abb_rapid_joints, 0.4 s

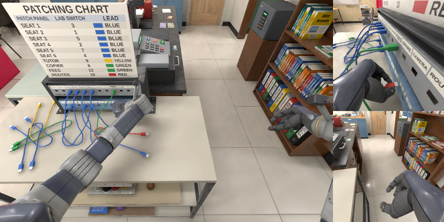R joints 77 35 -40 113 47 -90 32, 458 -372 1058, 28 45 -85, 85 -53 0, 15, tips 15 25 124, 15 68 125, 6 43 74, -10 40 66, -22 39 59. L joints 5 49 -47 48 -19 -82 138, 693 218 897, 61 5 -79, 5 -100 -3, 1, tips 16 -36 124, 16 -59 125, 6 -45 62, -10 -43 56, -22 -42 51. Torso joints 633. Base. Head 0 47. Camera 113 -1 1494, 68 0 -73, 0 -100 0
T_ROB_R: MoveAbsJ [76.5,34.6,-40.2,113.2,46.9,-90.5,32.4], vmax, fine, tool0;
T_ROB_R: g_MoveTo 15.1;
T_ROB_R: Set_thumb [15.4,25.4,124.4];
T_ROB_R: Set_index [15.3,67.9,125.5];
T_ROB_R: Set_middle [6.1,43.0,73.9];
T_ROB_R: Set_ring [-9.8,40.2,65.8];
T_ROB_R: Set_little [-21.5,39.1,59.2];
T_ROB_L: MoveAbsJ [5.4,49.2,-46.9,48.4,-18.6,-81.8,138.5], vmax, fine, tool0;
T_ROB_L: g_MoveTo 1.3;
T_ROB_L: Set_thumb [16.0,-35.9,124.3];
T_ROB_L: Set_index [15.6,-59.5,125.4];
T_ROB_L: Set_middle [6.3,-45.0,62.5];
T_ROB_L: Set_ring [-9.9,-43.1,55.7];
T_ROB_L: Set_little [-21.7,-42.0,51.0];
Set_torso [633.2];
Set_base [0.0,0.0,0.0];
Set_head [0.0,47.0];

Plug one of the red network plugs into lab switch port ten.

T_ROB_R: MoveAbsJ [76.4,34.7,-40.3,113.1,46.9,-90.4,32.4], vmax, fine, tool0;
T_ROB_R: Set_thumb [15.5,25.3,124.4];
T_ROB_R: Set_index [15.1,67.2,125.1];
T_ROB_R: Set_middle [6.1,43.1,74.0];
T_ROB_R: Set_ring [-9.8,40.1,65.8];
T_ROB_R: Set_little [-21.3,39.2,59.2];
T_ROB_L: MoveAbsJ [3.5,50.8,-46.2,45.1,-18.3,-82.0,139.9], vmax, fine, tool0;
T_ROB_L: g_MoveTo 0.0;
T_ROB_L: Set_thumb [17.8,-55.1,117.3];
T_ROB_L: Set_index [19.6,-39.7,117.4];
T_ROB_L: Set_middle [6.3,-45.1,62.5];
T_ROB_L: Set_ring [-10.1,-43.4,55.5];
T_ROB_L: Set_little [-21.3,-41.8,51.2];
Set_head [-0.2,46.9];
